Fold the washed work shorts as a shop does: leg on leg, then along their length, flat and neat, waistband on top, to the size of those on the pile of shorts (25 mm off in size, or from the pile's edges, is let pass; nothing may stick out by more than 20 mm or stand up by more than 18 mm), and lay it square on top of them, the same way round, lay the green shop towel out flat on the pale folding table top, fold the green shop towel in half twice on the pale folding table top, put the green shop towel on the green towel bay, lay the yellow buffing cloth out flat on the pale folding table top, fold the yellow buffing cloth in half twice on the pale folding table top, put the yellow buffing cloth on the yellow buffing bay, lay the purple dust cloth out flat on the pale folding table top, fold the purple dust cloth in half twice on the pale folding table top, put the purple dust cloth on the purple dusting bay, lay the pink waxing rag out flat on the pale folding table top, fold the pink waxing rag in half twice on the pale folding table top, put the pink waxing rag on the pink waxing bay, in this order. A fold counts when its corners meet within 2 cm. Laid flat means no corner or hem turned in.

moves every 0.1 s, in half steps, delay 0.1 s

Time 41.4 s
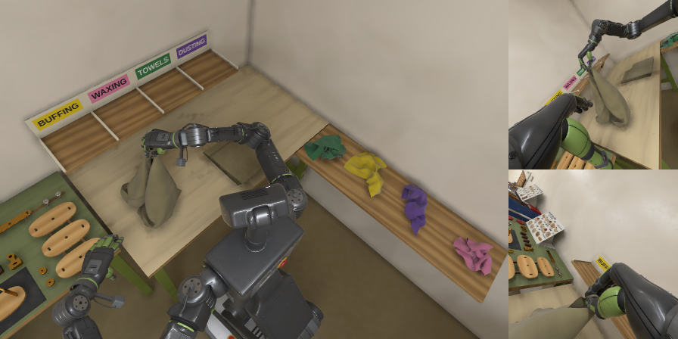C557 R421741416455589506412454510000t515539624i522550626m505550627r488547622l472586610e520745447 L408752323502593537495537407096t515512623i521394624m504394625r487393622l472396602e445734223

R560546516499500491500
R562546515500498493500e561518517
R562548515500498493500
R562548519498500492500
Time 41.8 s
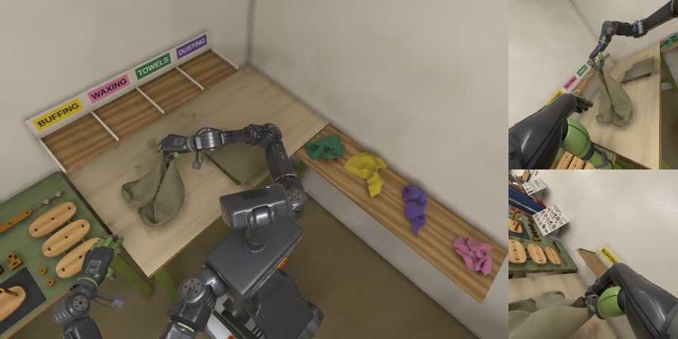C557 R436754420460591505409459510000t515539624i522550626m505550627r488547622l472586610e536752452 L408752323502593537495537407096t515512623i521394624m504394625r487393622l472396602e444735223

R561546520498500492500
R560550516499500491500
R557550510499500491500
R555552511498500492500
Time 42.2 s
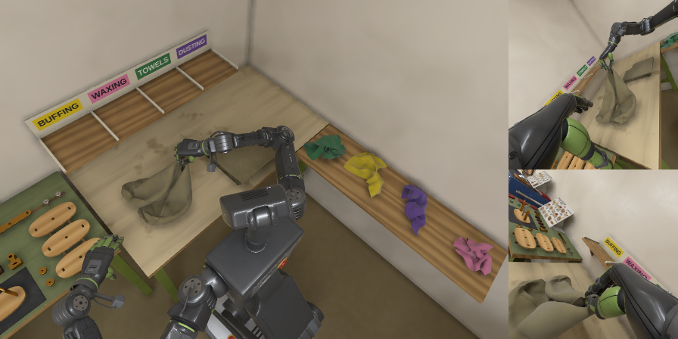C557 R447763422464593505407464511000t515540624i522550626m505550627r488547622l472586610e547756453 L408752323502593537495537407096t515512623i521394624m504394625r487393622l472396602e444735223

R554550512498500492500
R556548516499500491500
R561546520499500491500
R559548521499500491500
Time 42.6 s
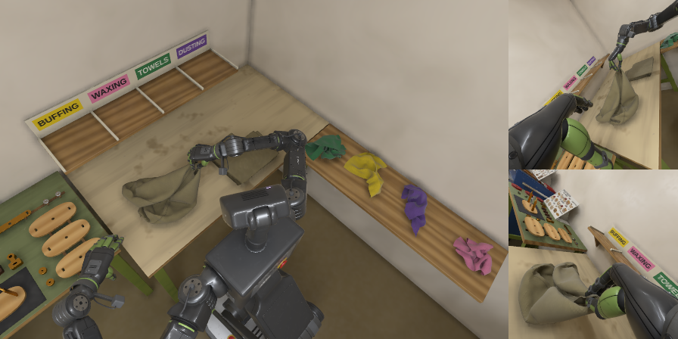C557 R459775425470595504405470511000t515540624i522550626m505550627r488547622l472586610e561760452 L408752323502593537495537407096t515512623i521394624m504394625r487393622l472396602e444735223

R558548519500500493500e573494482
R557548515499500494500
R561548513498500492500
R561550513498500489500
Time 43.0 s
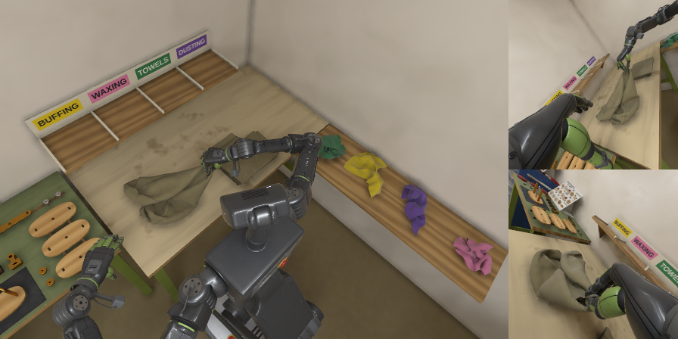C557 R471785429475597503404475511000t515540624i522550626m505550627r488547622l472586610e577759449 L408752323502593537495537407096t515512623i521394624m504394625r487393622l472396602e445734223

R560546516499500491500
R555542514499500494500
R549536513499500494500
R541528511499500494500
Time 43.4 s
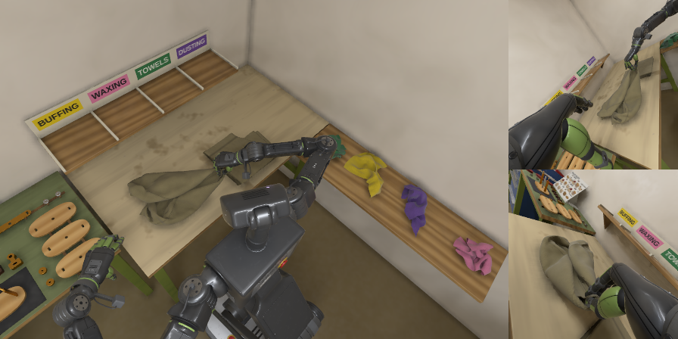C557 R485796432481598503403481511000t515540624i522550626m505550627r488547622l472586610e593755441 L409752323502593537495537407096t515512623i521394624m504394625r487393622l472396602e445734223

R531522510500500496500
R517512506
hold
R501498502
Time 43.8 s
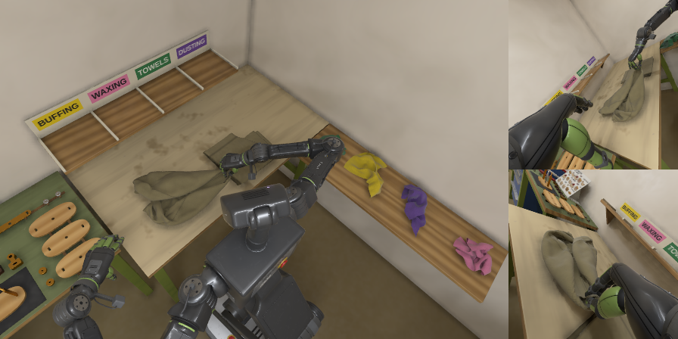C557 R490799433483598502402482511000t515540624i522550626m505550627r488547622l472586610e597753439 L409752323502593537495537407096t515512623i521394624m504394625r487393622l472396602e445734223

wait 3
R498500501
R497500502 L498498501
hold
L499500503
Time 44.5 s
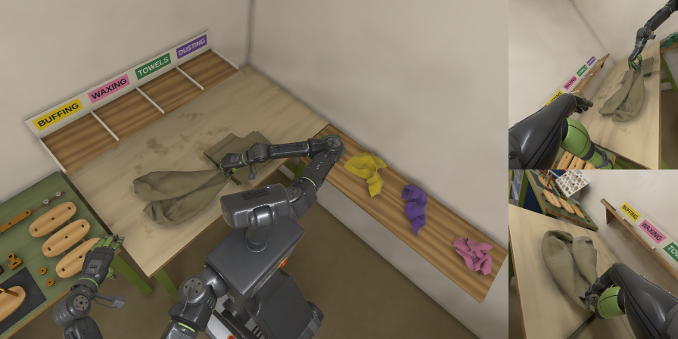C557 R489799433483598502402482511000t515540624i522550626m505550627r488547622l472586610e597753439 L408752323502593537495537407096t515512623i521394624m504394625r487393622l472396602e445734223

hold
hold
L505506516497498499500t500490501i500510501m500511500r500511500l500508504
L509516532497494499500t500489501i500512501m500512500r500512500l500509505
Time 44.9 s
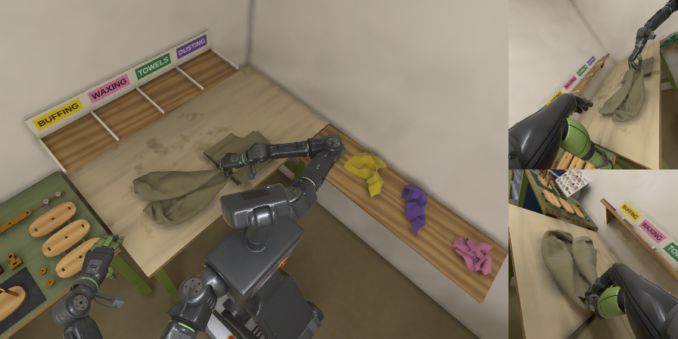C557 R489799433483598502402482511000t515540624i522550626m505550627r488547622l472586610e597753439 L408752323502593537495537407096t515512623i521395624m504394625r487394622l472396602e444734223

L517524548496492500500t500486501i500513500m500512500r500512500
L520526558493490500500t500488500i500511500m500512500r500512500l501507503
L523532570493490500500t500488500i500512500m500512500r500512500l501509503
L523536575493488500500t500488500i500512500m500512500r500512500l500510502
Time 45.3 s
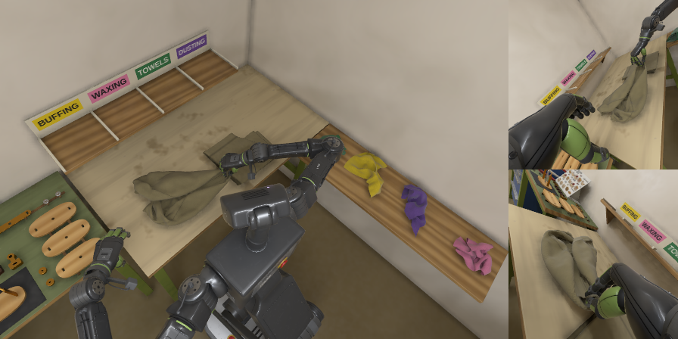C557 R489799433483598503402482511000t515540624i522550626m505550627r488547622l472586610e597753439 L412757334500595533501533405068t515494625i521413625m504412625r488411622l472407608e439732226

L523534570493488500500t500489500i500511500m500511500r500511500l500513501
L524530565495492499500t500492500i500504500m500502500r500506500l500508500
L524528556495492499500t500498500i500503500m500504500r500504500l500503500
L517526548497490499500t500499500i500503500m500502500l500502500e414638578
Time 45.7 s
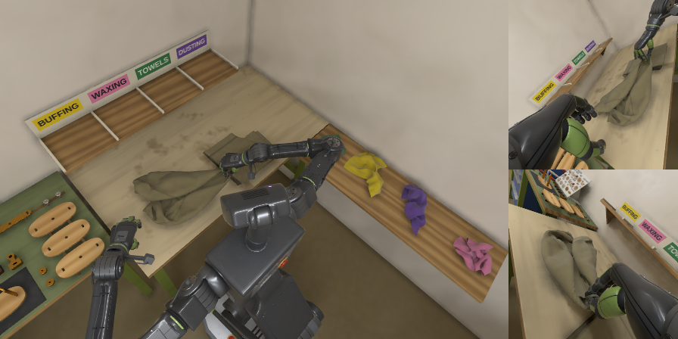C557 R489799434483598502402482511000t515540624i522550626m505550627r488547622l472586610e597753439 L418766349499596527509527404045t515482625i521424625m504422625r488423622l473421610e419742239

L511522542497490499500t501485497i500510499m500507499
L514520540496492500500t500497500i500502500m500501500
L521528548494492501500t500502500i500497500
L525536562491490501500
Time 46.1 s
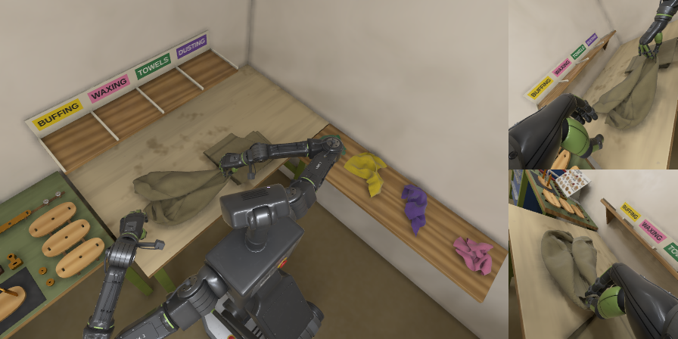C557 R489799434483598502402482511000t515540624i522550626m505550627r488547622l472586610e597754439 L421772359498597524516524404036t515477624i521428625m504425625r488424622l472422610e407764259

L529542569491488501500
L531546568493488500500
L531546565493488500500
L531544568491488501500
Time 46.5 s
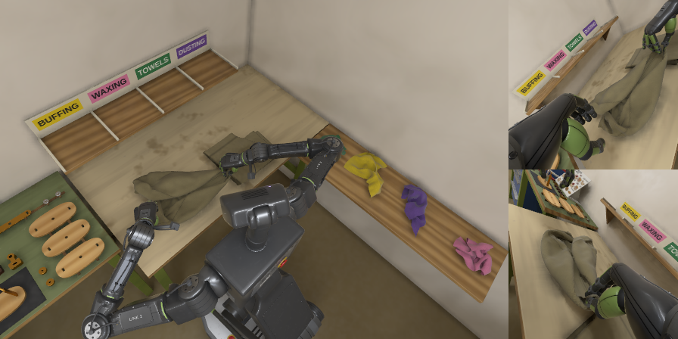C557 R489799434483598502402483511000t515540624i522550626m505550627r488547622l472586610e597754439 L426781372497598518523518404041t515481624i521425625m504425625r488424622l472422610e402773278

L532542570493486500500
L532542570492486498500
L532544567492486498500
L538546568492486498500
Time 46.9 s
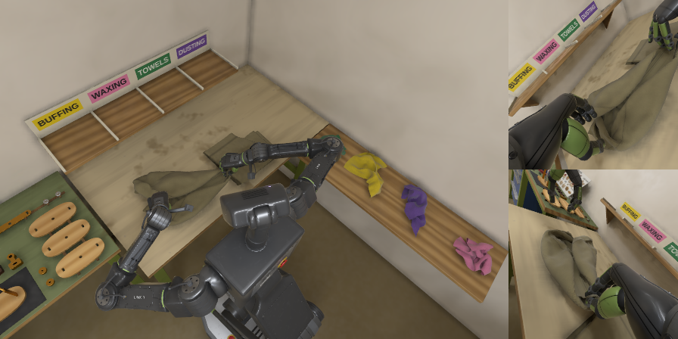C557 R489799434483598502402483511000t515540624i522550626m505550627r488547622l472586610e597754439 L433790387497599511533511406041t515481624i521425625m504425625r488424622l472422610e403781301

L539544566494488497500
L538542564494488497500
L534542559494486497500
L531538553494488497500
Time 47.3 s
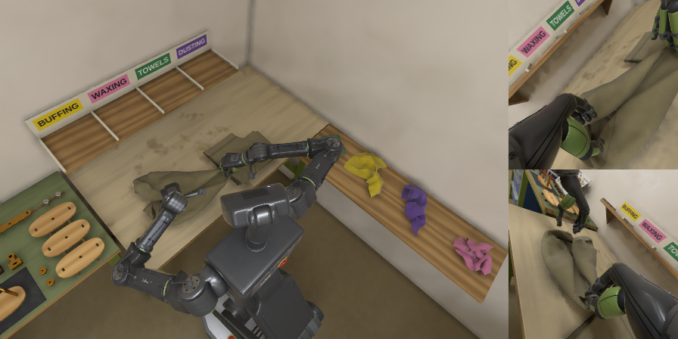C557 R489800434483598502402482511000t515540624i522550626m505550627r488547622l472586610e597754439 L442802403499600504544504410041t515481624i521425625m504425625r488424622l472422610e411787323

L527532542495490499500
L521526532496492498500
L513518518
hold
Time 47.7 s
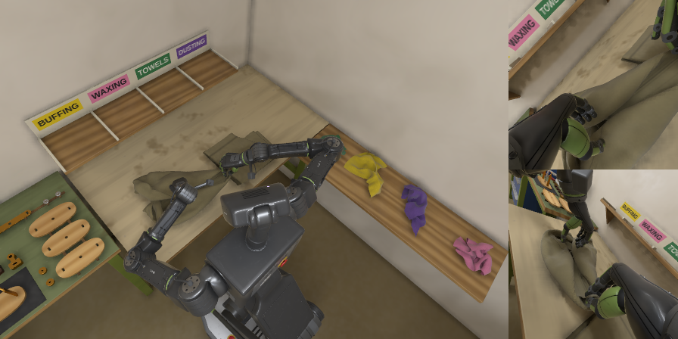C557 R489800434483598502402482511000t515540624i522550626m505550627r488547622l472586610e597754439 L446808411500600500549500413041t515481624i521425625m504425625r488424622l472422610e417789331

hold
hold
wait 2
L500496496
hold
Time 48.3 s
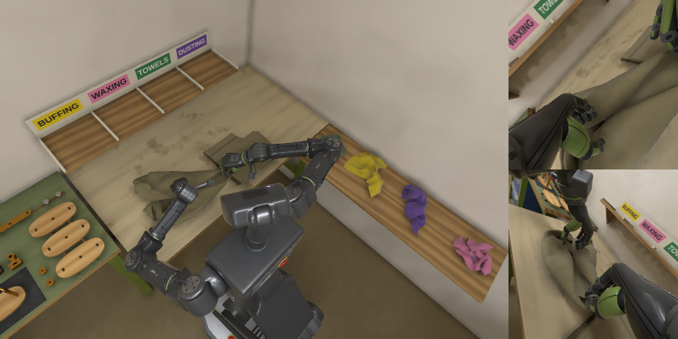C557 R489799434483598502402482511000t515540624i522550626m505550627r488547622l472586610e597754439 L446808411500600500549500413041t515481624i521425625m504425625r488424622l472422610e417789331

hold
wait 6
L503504494
L506512490
L507522489
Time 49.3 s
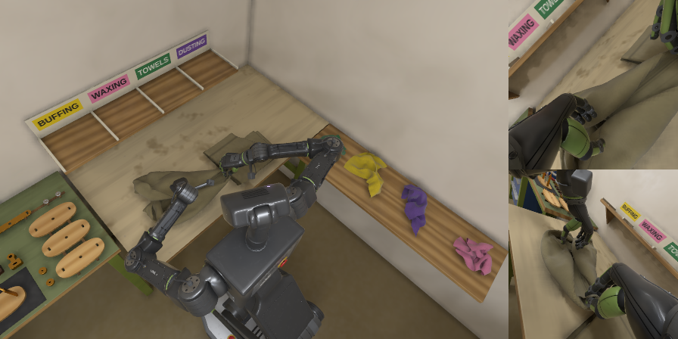C557 R489799434483598502402482511000t515540624i522550626m505550627r488547622l472586610e597754439 L447808410500600500549500413041t515481624i521425625m504425625r488424622l472422610e417789331

L507530489
L505536492
L500536496
L496528498
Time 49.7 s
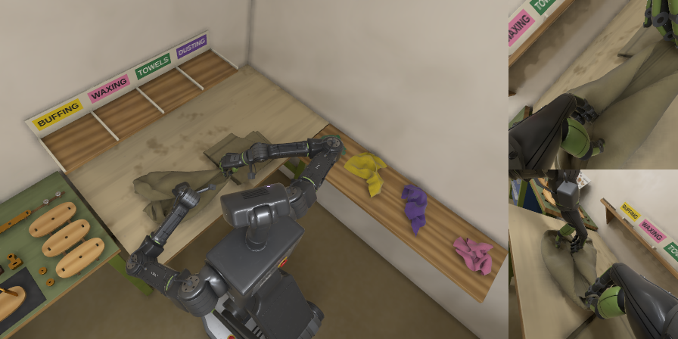C557 R489799434483598502402482511000t515540624i522550626m505550627r488547622l472586610e597754439 L448816409500600500549500413041t515481624i521425625m504425625r488424622l472422610e418794327

L496520498
L497510499e501496497
hold
hold
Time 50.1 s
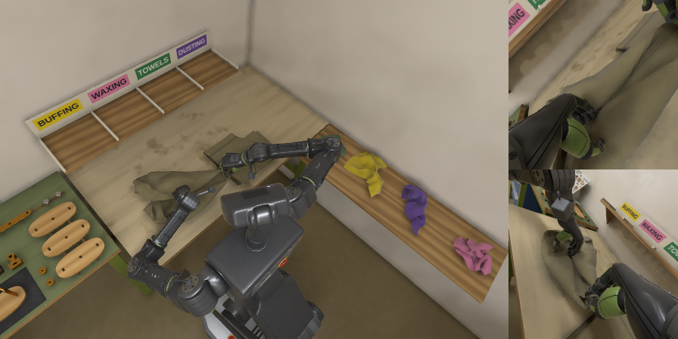C557 R489799434483598502402482511000t515540624i522550626m505550627r488547622l472586610e597753439 L447820409500600500549500413041t515481624i521425625m504425625r488424622l472422610e418794326

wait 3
L501498497
hold
hold
Lt500496500i500505500m500505500r500505500l500503500
hold
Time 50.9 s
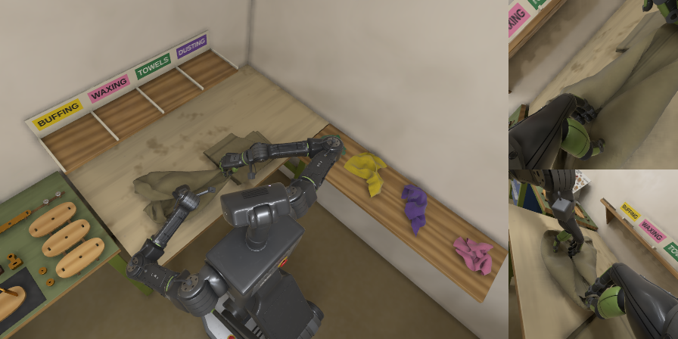C557 R489800434483598502402482511000t515540624i522550626m505550627r488547622l472586610e597753439 L447820409500600500549500413041t515481624i521425625m504425625r488424622l472422610e418794326

Lt500496500i500505500m500505500r500505500l500504500
Lt500496500i500505500m500505500r500505500l500504500
Li500505500m500505500r500505500l500504500
Lt500497500i500505500m500505500r500505500l500504500
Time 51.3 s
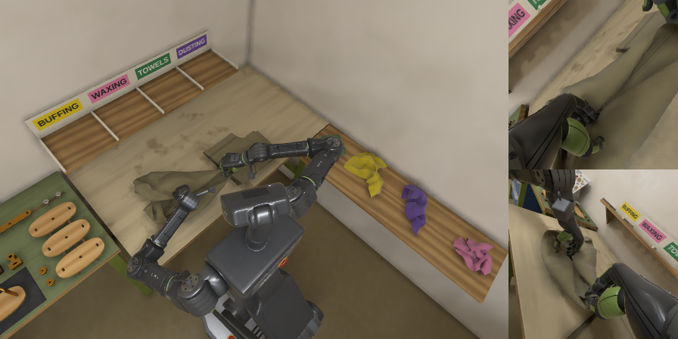C557 R489799434483598502402482511000t515540624i522550626m505550627r488547622l472586610e597753439 L447820409500600500549500413030t515476624i521431625m504431625r488431622l472427610e418794326

Lt500497500i500505500m500505500r500505500l500505500
Lt500496500i500505500m500505500r500505500l500505500
Lt500496500i500505500m500505500r500505500l500506500
Lt499496500i500505500m500505500r500505500l500506500
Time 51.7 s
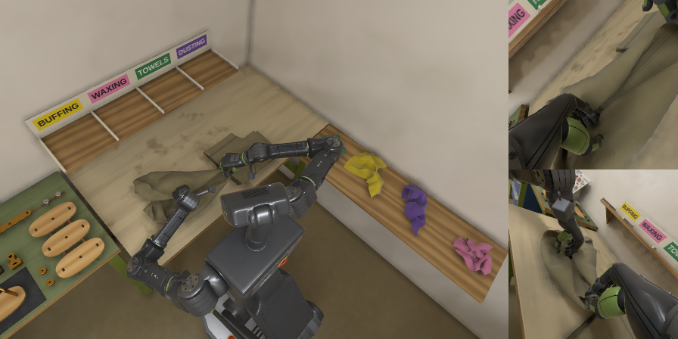C557 R489799434483598502402482511000t515540624i522550626m505550627r488547622l472586610e597753439 L447820409500600500549500413020t516473624i521438625m504437626r488437622l472433610e418794326

Lt499496500i500505500m500505500r500505500l500506500
Lt500496500i500505500m500506500r500505500l500506500
Lt500496500i500506500m500506500r500506500l500506500
Lt500496500i500506500m500506500r500506500l501506500
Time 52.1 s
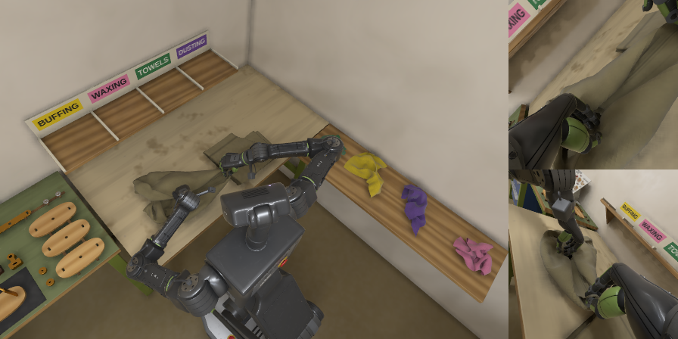C557 R489800434483598502402482511000t515540624i522550626m505550627r488547622l472586610e597753439 L447820409500600500549500413009t515468624i521444626m504444626r488443622l472440610e418794326

Lt500495500i500506499m500506499r500506500l501506500
Lt500495500i500506498m500506499r500506500l500506499
Lt500495500l500505499
Lt500495500m500502500
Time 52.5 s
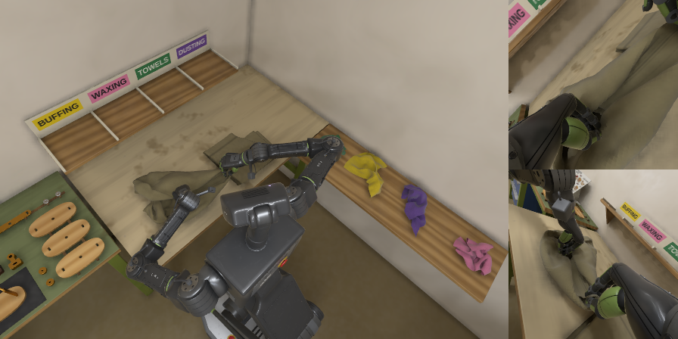C557 R489799434483598502402482511000t515540624i522550626m505550627r488547622l472586610e597753439 L447820409500600500549500413000t515463624i521451625m504451625r487451622l472448610e418794326

Lt500494500
Lt500493499
Lt500492499
Lt501489496m500503499
